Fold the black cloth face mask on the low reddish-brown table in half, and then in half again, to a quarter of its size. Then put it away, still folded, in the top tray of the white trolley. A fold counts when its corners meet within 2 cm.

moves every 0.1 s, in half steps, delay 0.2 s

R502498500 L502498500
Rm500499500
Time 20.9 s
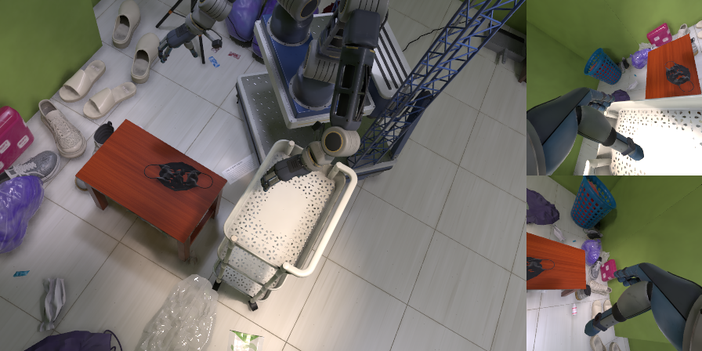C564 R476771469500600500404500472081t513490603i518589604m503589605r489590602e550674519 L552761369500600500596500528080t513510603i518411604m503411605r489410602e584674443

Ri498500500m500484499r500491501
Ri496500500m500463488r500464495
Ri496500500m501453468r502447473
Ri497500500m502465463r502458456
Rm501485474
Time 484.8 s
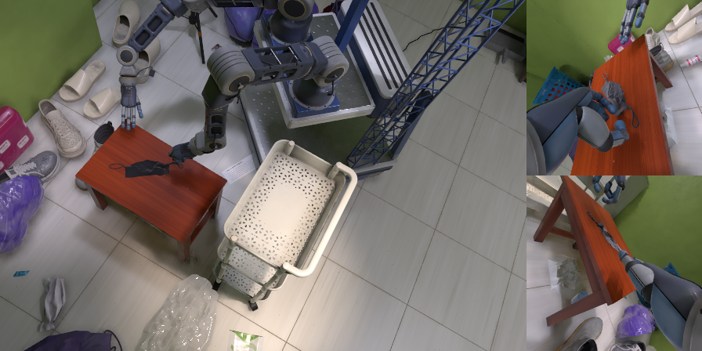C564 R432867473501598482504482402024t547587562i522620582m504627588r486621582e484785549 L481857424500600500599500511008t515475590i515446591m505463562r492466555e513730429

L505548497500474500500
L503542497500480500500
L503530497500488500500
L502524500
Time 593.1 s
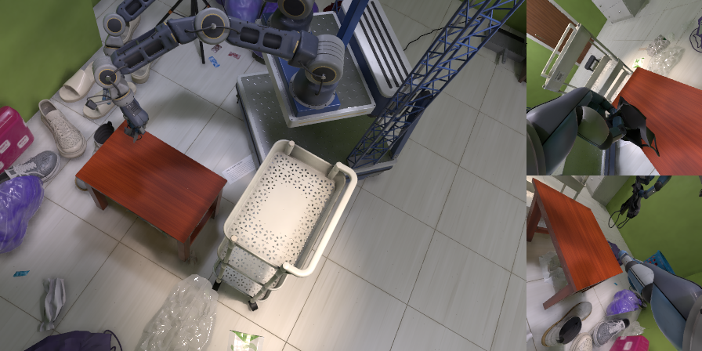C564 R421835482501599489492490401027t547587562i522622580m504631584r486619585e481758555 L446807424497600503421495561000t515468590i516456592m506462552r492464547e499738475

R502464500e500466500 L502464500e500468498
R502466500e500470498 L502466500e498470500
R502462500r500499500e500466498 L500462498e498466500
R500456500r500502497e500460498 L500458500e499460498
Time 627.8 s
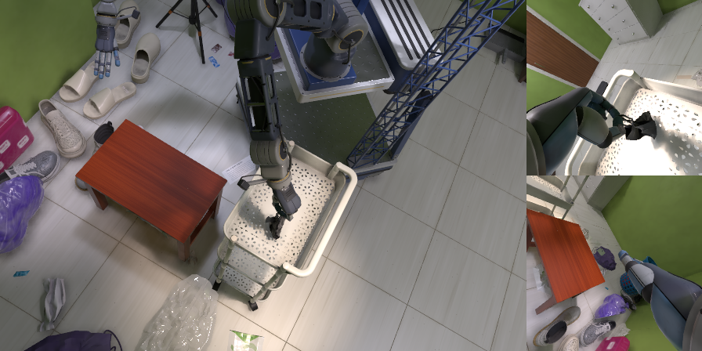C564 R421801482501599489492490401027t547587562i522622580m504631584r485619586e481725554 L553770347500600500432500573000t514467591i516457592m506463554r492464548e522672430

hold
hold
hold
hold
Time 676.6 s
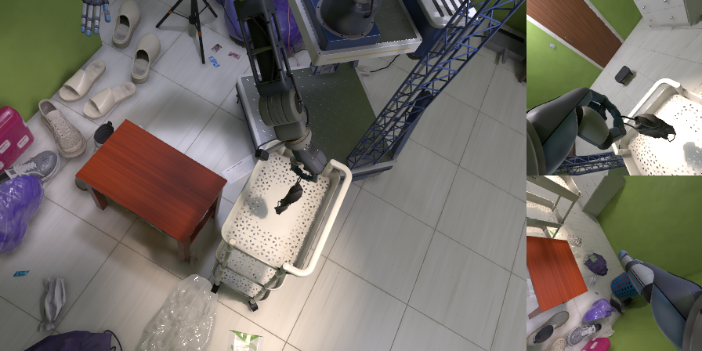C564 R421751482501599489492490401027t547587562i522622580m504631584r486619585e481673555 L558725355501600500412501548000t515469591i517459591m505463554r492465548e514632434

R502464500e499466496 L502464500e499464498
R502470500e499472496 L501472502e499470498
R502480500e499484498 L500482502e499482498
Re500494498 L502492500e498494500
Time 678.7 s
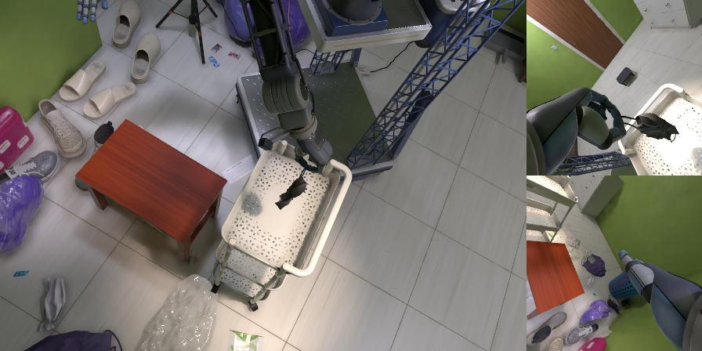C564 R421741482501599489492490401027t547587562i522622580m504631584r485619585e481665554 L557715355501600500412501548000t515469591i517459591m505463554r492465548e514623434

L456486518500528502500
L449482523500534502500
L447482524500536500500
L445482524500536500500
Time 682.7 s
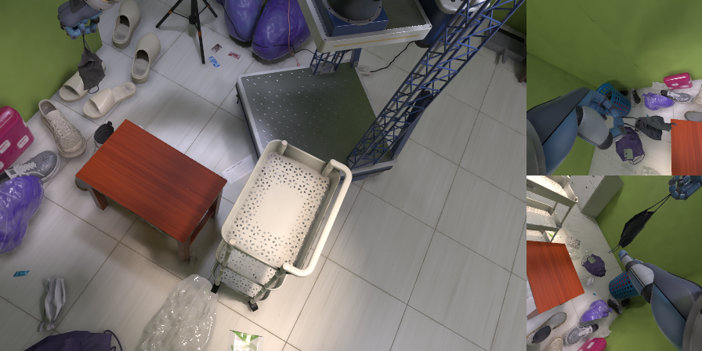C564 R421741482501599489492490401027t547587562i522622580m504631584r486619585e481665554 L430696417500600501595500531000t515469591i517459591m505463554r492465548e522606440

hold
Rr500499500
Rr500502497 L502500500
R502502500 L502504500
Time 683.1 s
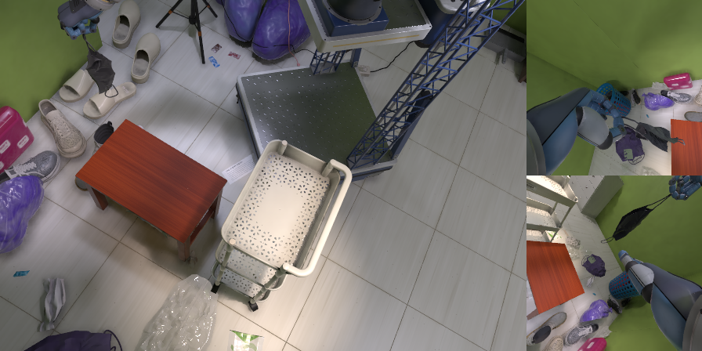C564 R421741482501599489492490401027t547587562i522622580m504631584r486619585e481665554 L429696417500600501595500531000t515469591i517459591m505463554r492465548e522606440

R502510500r499504495e500514498 L502510500e500514500
R502518500e500522498 L504516501e500522500
R502524500e500528498 L504522501e500528500
R502526500e500532498 L502528500e500534500
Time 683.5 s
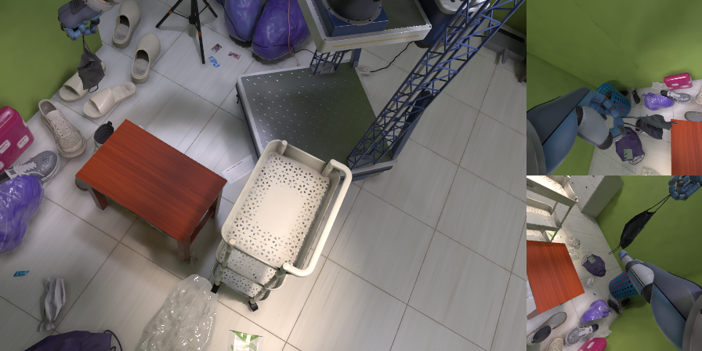C564 R421743482501599489492490401027t547587562i522622580m504631584r486619586e481667554 L429698417500600501595500531000t515469591i517459591m505463554r492465548e522609440

R502534500e500540498 L502536500e498542500
R502540500e500544498 L502540500e498544500
R502546500e499548496 L502544500e496546499
R502548500e499550496 L502548500e494548499
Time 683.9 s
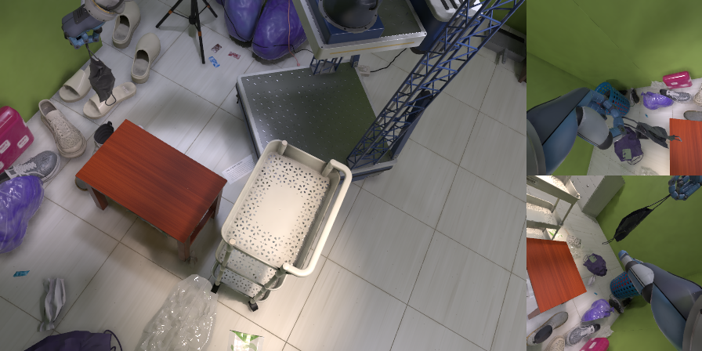C564 R421751482501599489492490401027t547587562i522622580m504631584r485619585e481675554 L429706417500600501595500531000t515469591i517459591m505463554r492465548e522617440

R502546500e499548496 L502546500e496546499
R502540500e500544498 L502540500e498542500
R502536500e500540498 L502536500e498540500
R502534500e500538498 L502534500e500540500
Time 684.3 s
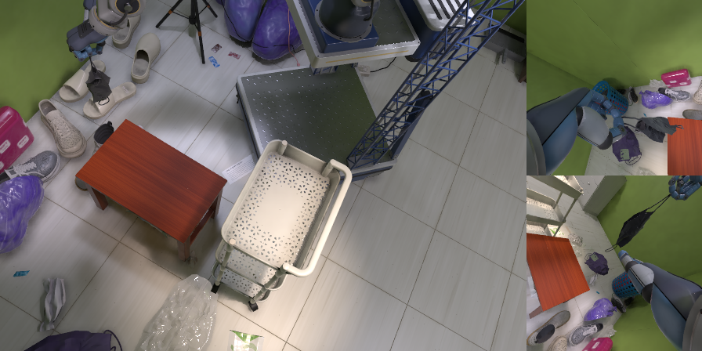C564 R421761482501599489492490401027t547587562i522622580m504631584r485619585e481686554 L429716417500600501595500531000t515469591i517459591m505463554r492465548e521626440

R502538500e500542498 L502538499e498544500
R502538500e500542498 L502538499e500542500
R502538500r500499500e500542498 L502538500e498542500
R502536500r500502497e500542498 L502536500e500540500
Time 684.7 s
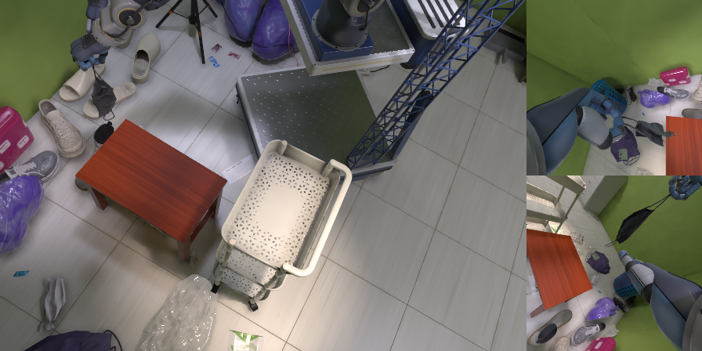C564 R421770482501599489492490401027t547587562i522622580m504631584r485619585e481694554 L430725417500600501595500531000t515469591i517459591m505463554r492465548e521635440

R502536500r500503496e500540498 L502536500e500540500
R502536500e500540498 L502534500e500540500
R502538499e500542498 L502538500e498542500
R502538500e500542498 L502540500e498542500
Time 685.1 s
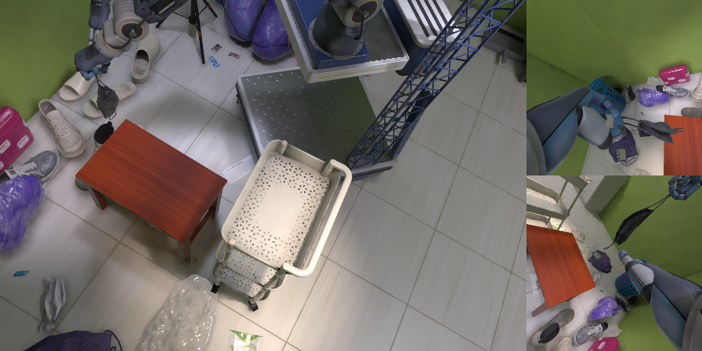C564 R421779482501599489492490401027t547587562i522622580m504631584r485619586e481703554 L430734417500600501595500531000t515469591i517459591m505463554r492465548e521644440

R502538500e500542498 L502538500e498542500
R502536500e500540498 L502536500e500542498
R502536500e500540498 L502536500e500542498
R502540500e500544498 L502540500e498542500
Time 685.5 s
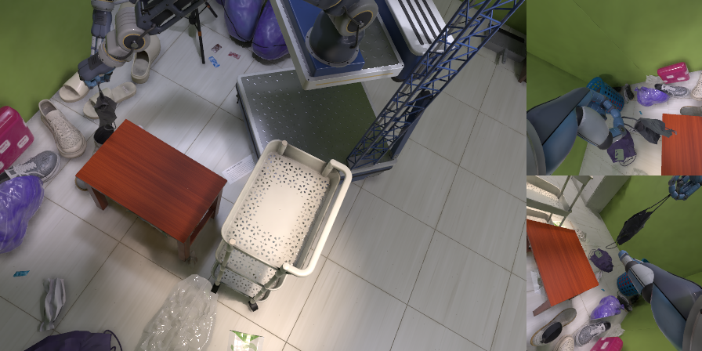C564 R421788482501599489492490401027t547587562i522622580m504631584r485619585e481712554 L430743417500600501595500531000t515469591i517459591m505463554r492465548e521653440

R502536500e500542498 L502536500e498540500
R500534500e499538498 L502534500e500540500
R500538500e499542498 L502536500e500542500
R502540500e500544498 L502538500e498544500
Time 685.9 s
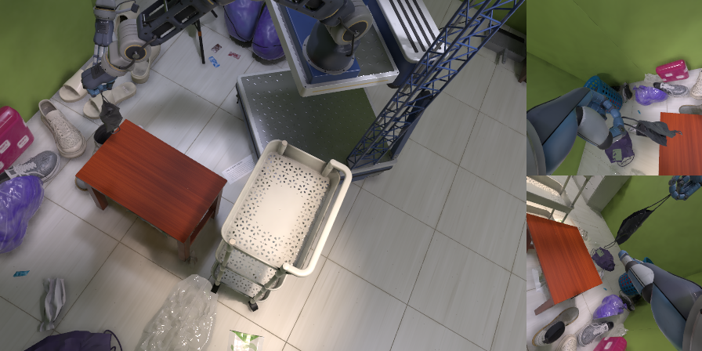C564 R421796482501599489492490401027t547587562i522622580m504631584r485619585e481720554 L430751417500600501595500531000t515469591i517459591m505463554r492465548e521661440

R502538500r500499500e500542500 L502540500e498544500
R502540500r500502497e500544498 L502542500e498544500
R502538500e500542498 L502540500e498542500
R502534500e500538498 L502534500e500540500
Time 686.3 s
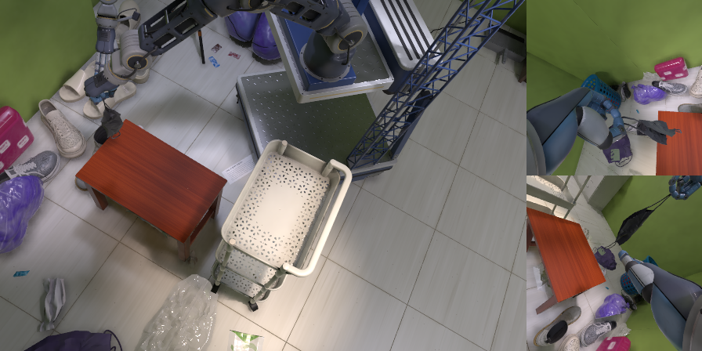C564 R421806482501599489492490401027t547587562i522622580m504631584r486618587e481730554 L430760417500600501595500531000t515469591i517459591m505463554r492465548e521671440

R502538500e500542498 L502538500e498542500
R502538500e500542498 L500538500e498542500
R500536500e499540498 L500536500e498540500
R500536500e499540498 L502534500e500540500
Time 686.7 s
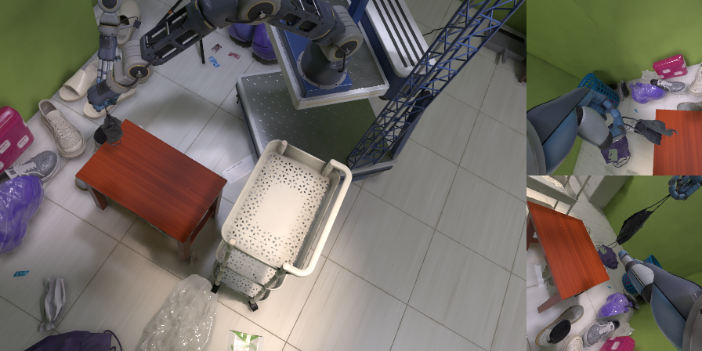C564 R421815482501599489492490401027t547587562i522622580m504631584r486619586e481739554 L430769417500600501595500531000t515469591i517459591m505463554r492465548e521679440

R502538499e500542498 L502536500e500542500
R502540500e500544498 L502540500e498544500
R502538500e500542500 L502538500e498542500
R502536500e500540498 L502538500e500542500
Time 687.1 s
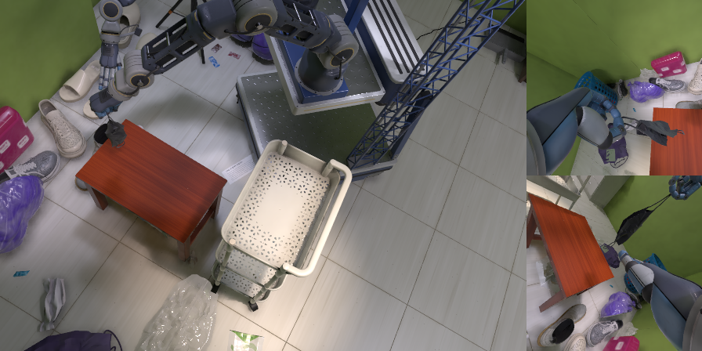C564 R421823482501599489492490401027t547587562i522622580m504631584r486619585e481747554 L429778417500600501595500531000t515469591i517459591m505463554r492465548e521688440

R500538500e500542498 L502538500e500542500
R500538500e500542498 L502538500e500542500
R502532500e500538500 L502532499e500540500
R502526500e500534502 L500526498e502538499
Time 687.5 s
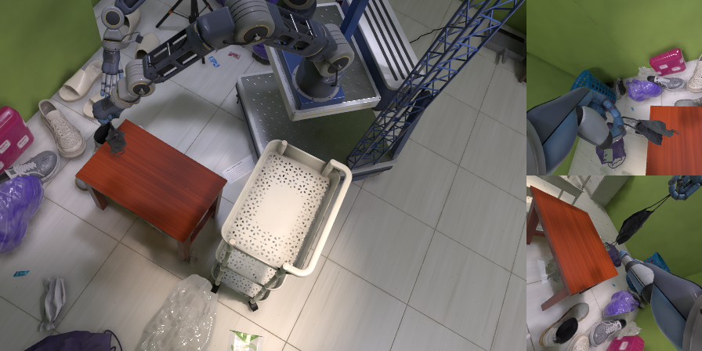C564 R421832482501599489492490401027t547587562i522622580m504631584r486619585e481756554 L430787417500600501595500531000t515469591i517459591m505463554r492465548e521697440

R500520500e500526500 L500520500e502530499
R500514500e500518498 L502514500e500518500
R502506500 L502506500e498508500
hold
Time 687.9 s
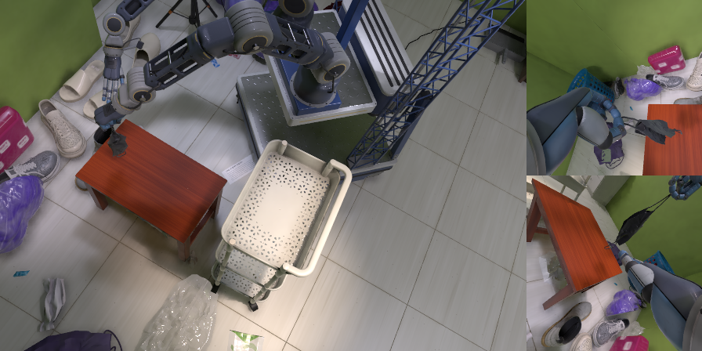C564 R421838482501599489492490401027t547587562i522622580m504631584r486619585e481762554 L429793417500600501595500531000t515469591i517459591m505463554r492465548e522703440

hold
L502500500
Rr500499500
Rr500502497
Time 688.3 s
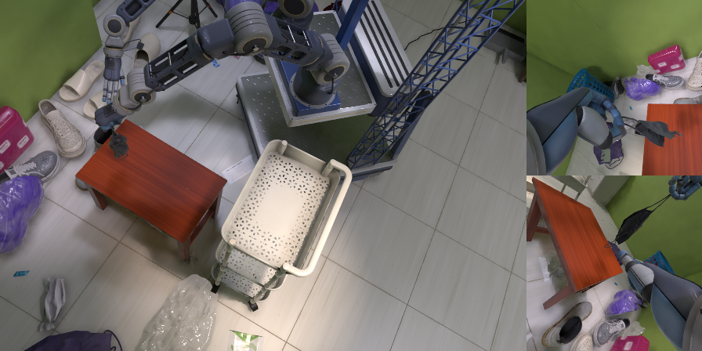C564 R421838482501599489492490401027t547587562i522622580m504631584r486619585e481762554 L430793417500600501595500531000t515469591i517459591m505463554r492465548e522703440

hold
hold
hold
hold
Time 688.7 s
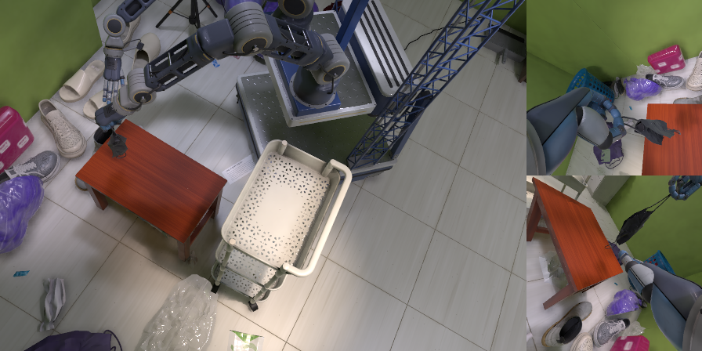C564 R421839482501599489492490401027t547587562i522622580m504631584r486619586e481762554 L430793417500600501595500531000t515469591i517459591m505463554r492465548e522703440

hold
hold
L500500502498494500500
L500502502498486500500
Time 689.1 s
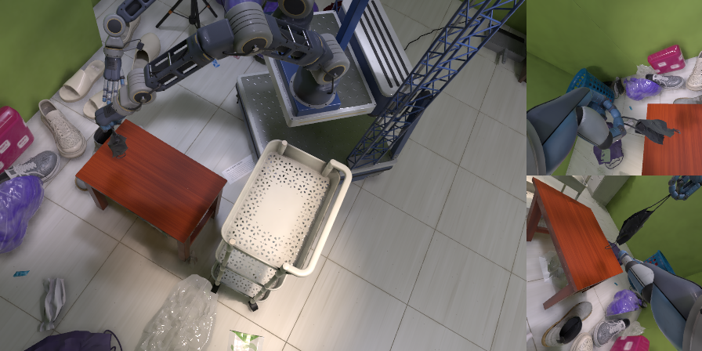C564 R421839482501599489492490401027t547587562i522622580m504631584r486619586e481762554 L430793417500600501595500531000t515469591i517459591m505463554r492465548e522703440

L499502504500480500500
L498504501500476500500
L497504503500474500500
L497504503500474500500
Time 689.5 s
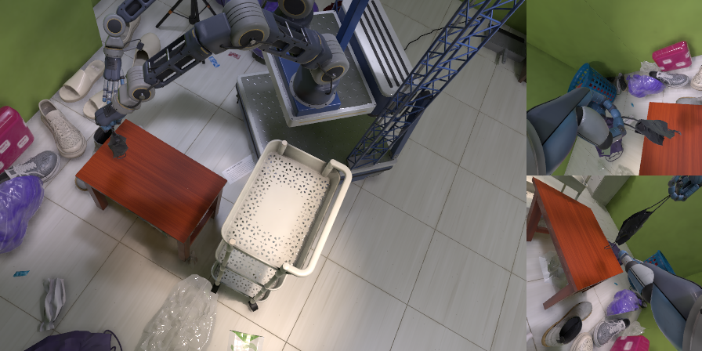C564 R421839482501599489492490401027t547587562i522622580m504631584r486619585e481762554 L429794417500600500591500542000t515469591i517459591m505463554r492465548e518704449

L498504501500474500500
L498504501498472500500
L497504503498472500500
L497504503500474500500
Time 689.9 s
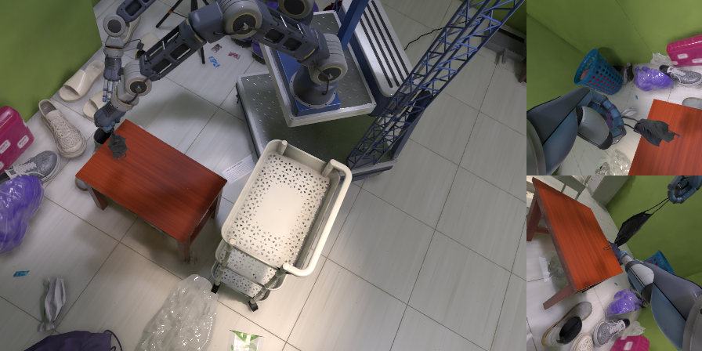C564 R421839482501599489492490401027t547587562i522622580m504631584r486619585e481762554 L428796417500600500581500559000t515469591i517459591m505463554r492465548e514707459

L498504501500474500500
L497504503498474501500
L499504504498474501500
L497504503500474500500
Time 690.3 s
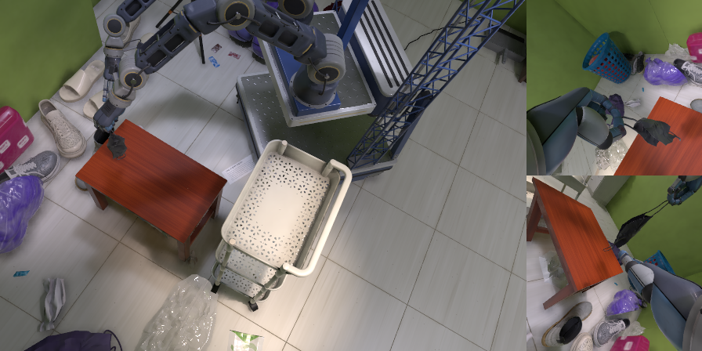C564 R421839482501599489492490401027t547587562i522622580m504631584r486619585e481762554 L427797418500600500567500574000t515469591i517459591m505463554r492465548e510711468

L497504503500474500500
L497504503500474500500
Rr500499500 L497504503500474500500
Rr499502497 L498504501498474500500
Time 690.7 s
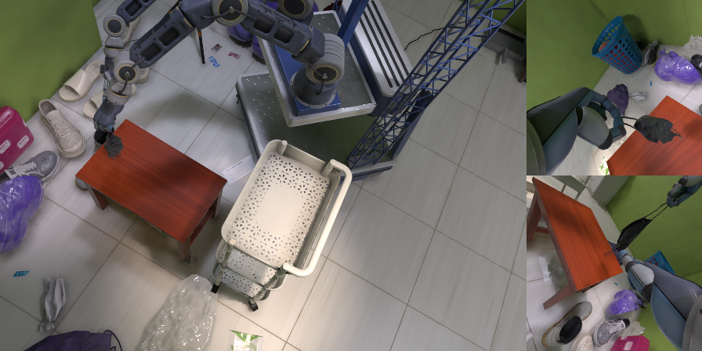C564 R421839482501599489492490401027t547587562i522622580m504631584r486619585e481762554 L426798419500600500551500586000t515469591i517459591m505463554r492465548e507717474

L500504502498474500500
L500504502500474500500
L497504503500474500500
Rr500503496 L497504503500474500500
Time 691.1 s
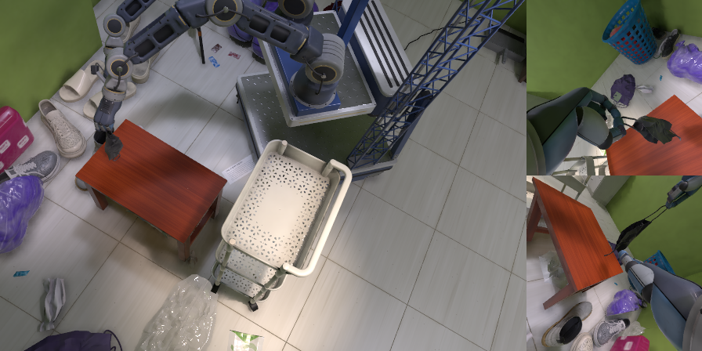C564 R421839482501599489492490401027t547587562i522622580m504631584r485619586e481762554 L426799419500600499532501595000t515469591i517459591m505463554r492465548e505724477

L500504502500478500500
L500500500500486500500
L500500500500492500500
hold
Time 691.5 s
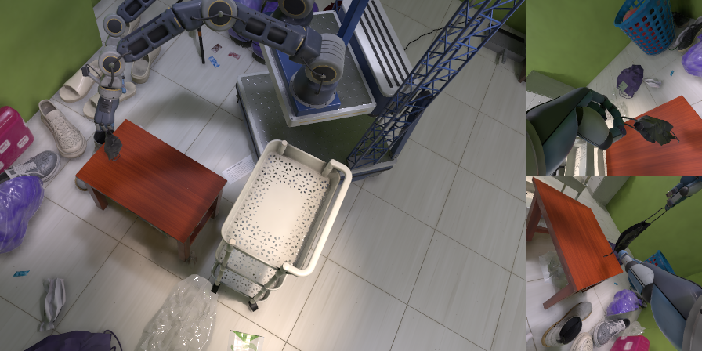C564 R421839482501599489492490401027t547587562i522622580m504631584r485619585e481762554 L425801420500600499515501599000t515469591i517459591m505463554r492465548e503729477

hold
hold
hold
hold
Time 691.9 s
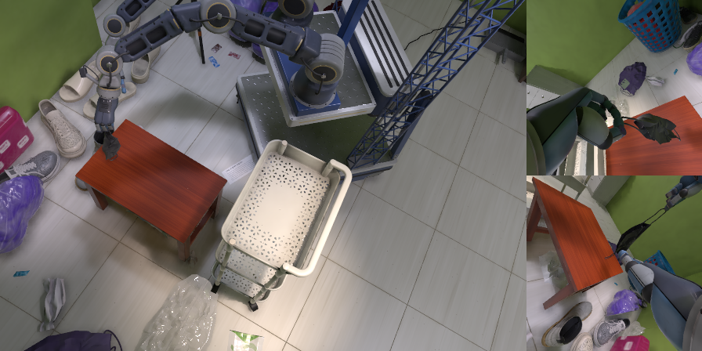C564 R421839482501599489492490401027t547587562i522622580m504631584r485619585e481762554 L425801420500600499513501599000t515469591i517459591m505463554r492465548e502730476

Rr500499500 L502496499
Rr500502497
Rr500503496
hold
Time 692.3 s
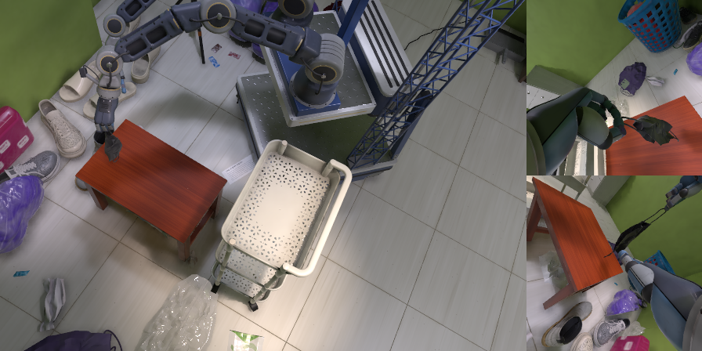C564 R421839482501599489492490401027t547587562i522622580m504631584r485618587e481762554 L425801420500600499513501599000t515469591i517459591m505463554r492465548e502730476

hold
hold
hold
hold
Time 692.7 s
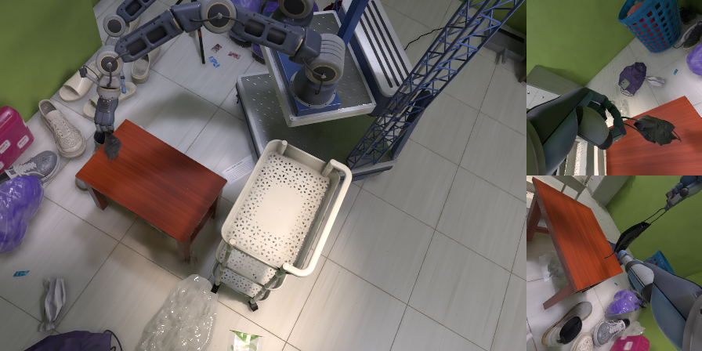C564 R421839482501599489492490401027t547587562i522622580m504631584r486619585e481762554 L425801419500600499513501599000t515469591i517459591m505463554r492465548e502730476

hold
hold
hold
hold
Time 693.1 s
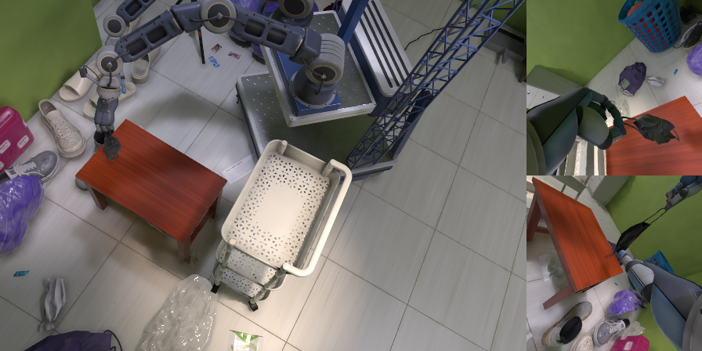C564 R421839482501599489492490401027t547587562i522622580m504631584r486619585e481762554 L425801419500600499513501599000t515469591i517459591m505463554r492465548e502730476

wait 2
Rr500499500
Rr500502497
hold
L502502500
L501512502
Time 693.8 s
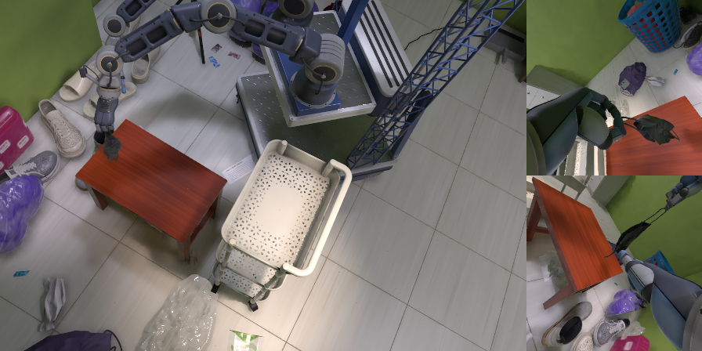C564 R421839482501599489492490401027t547587562i522622580m504631584r486618586e481762554 L425801419500600499513501599000t515469591i517459591m505463554r492465548e502730476

L503522503502500500500
L505528503
L506530501
L508532502
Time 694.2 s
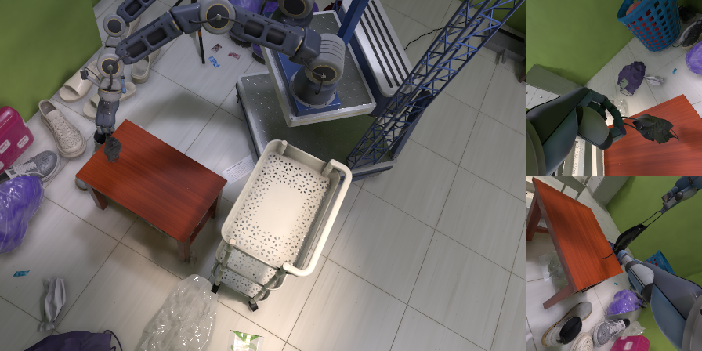C564 R421839482501599489492490401027t547587562i522622580m504631584r486619586e481762554 L425805420500600500513500599000t515469591i517459591m505463554r492465548e502732477

L511534498
L516532494
L519530488
L519530488
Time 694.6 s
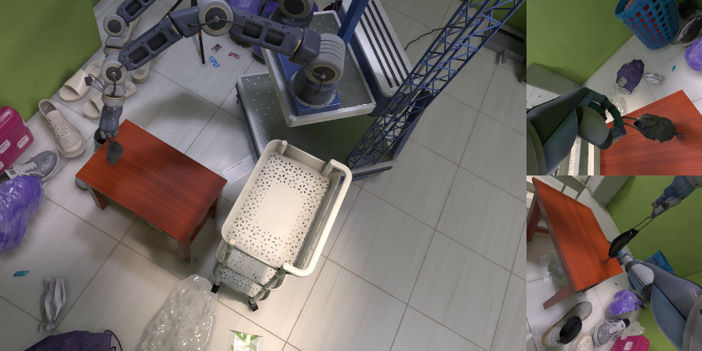C564 R421839482501599489492490401027t547587562i522622580m504631584r486619585e481762554 L428813419500600500513500599000t515469591i517459591m505463554r492465548e501734478

L522530487
L524530487
L524530487
L522530487
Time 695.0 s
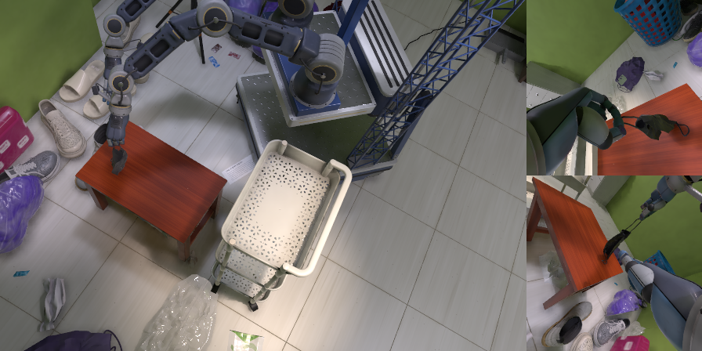C564 R421839482501599489492490401027t547587562i522622580m504631584r486619585e481762554 L432820417500600500513500599000t515469591i517459591m505463554r492465548e501735478

L524528485500504500500
L526530486500510500500
L526530488500512500500
L526532488500512500500
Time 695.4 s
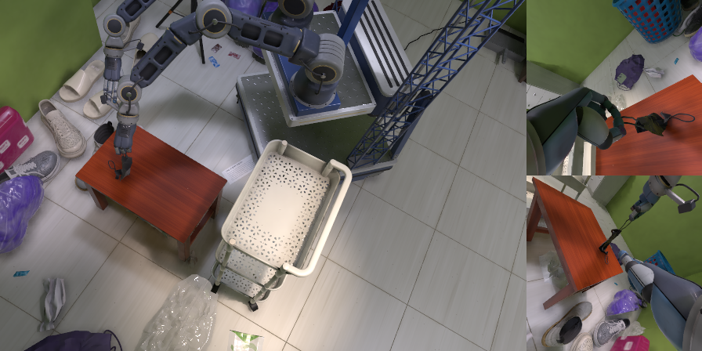C564 R421839482501599489492490401027t547587562i522622580m504631584r486619585e481762554 L437827414500600500517500599000t515469591i517459591m505463554r492465548e501736477

L526532488500512500500
L528532488500514500500
L528530488500514502500
Rr500499500 L528530486500512500500
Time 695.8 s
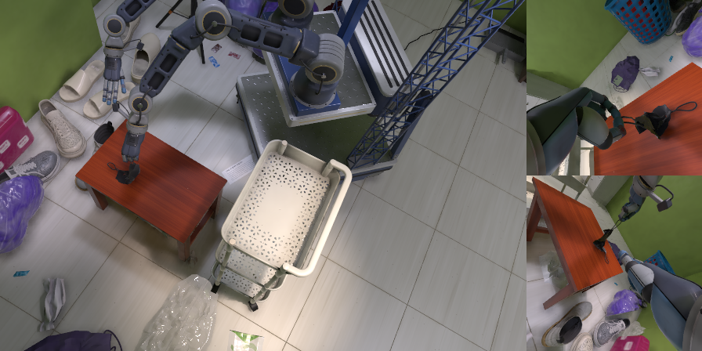C564 R421839482501599489492490401027t547587562i522622580m504631584r486619585e481762554 L443835411500600500526500596000t515469591i517459591m505463554r492465548e500737476

Rr499502497 L523528489500510500500
L518520492500508500500
L514512495502506500500
Rr500503496
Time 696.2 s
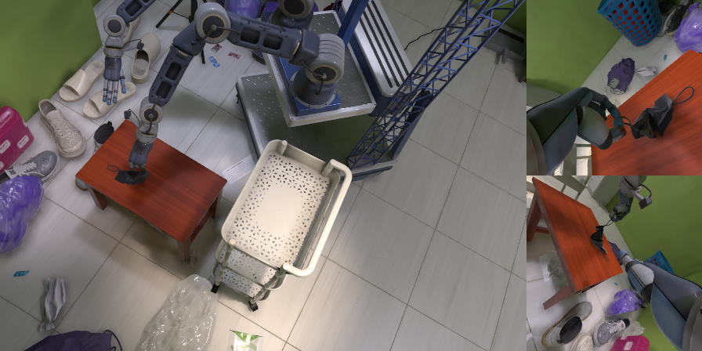C564 R421839482501599489492490401027t547587562i522622580m504631584r485618586e481762554 L447841409500600500534500594000t515469591i517459591m505463554r492465548e500738474

Rr500503496 L502498499500500500500
hold
L500498500
hold
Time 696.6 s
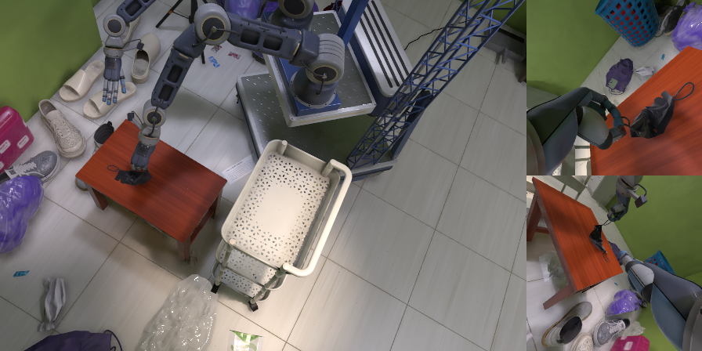C564 R421839482501599489492490401027t547587562i522622580m504631584r485619585e481762554 L448842408500600501535499594000t515469591i517459591m505463554r492465548e500738473

hold
L502498500
hold
L504498501500508500500
L506500499500518500500
Rr500499500 L509500498500526502500
Rr500502497 L509500498500532502500
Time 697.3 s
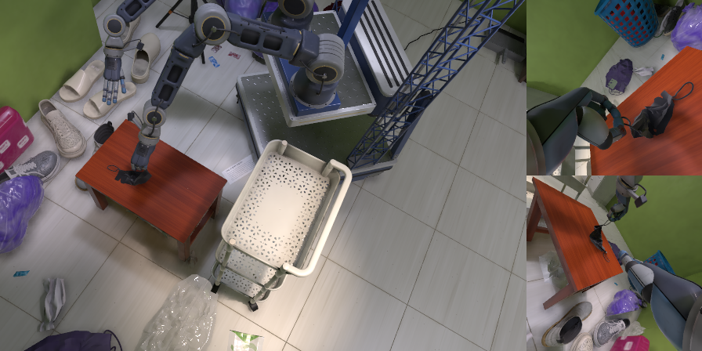C564 R421839482501599489492490401027t547587562i522622580m504631584r485619585e481762554 L449842408501600501539499592000t515469591i517459591m505463554r492465548e500737472

Rr500503496 L511502498500536500500
L511500498500536500500
L513500499500536500500
L511500498500536500500
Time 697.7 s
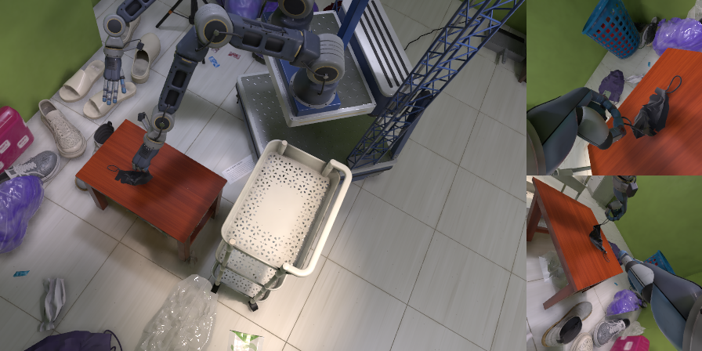C564 R421839482501599489492490401027t547587562i522622580m504631584r486619586e481762554 L450842408500600500561500580000t515469591i517459591m505463554r492465548e501732465

L511502498500536502500
L512502501501536502500
L512502501502536500500
L515504499500536500500e510496457
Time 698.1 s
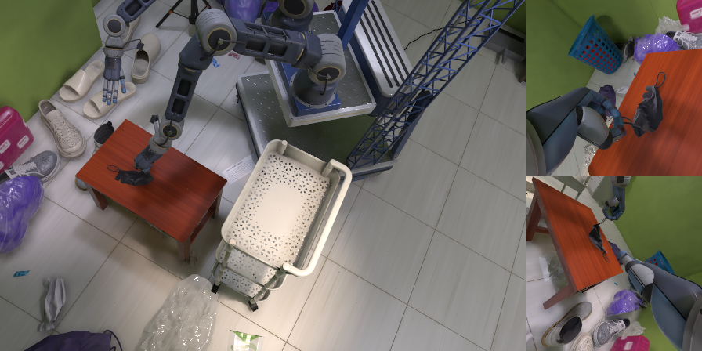C564 R421839482501599489492490401027t547587562i522622580m504631584r486619585e481762554 L453843408500600499580501560000t515469591i517459591m505463554r492465548e503729456

L516506500500536500500e509500463
L520508501500534500500
L522510501502534500500
L522514501502536500500
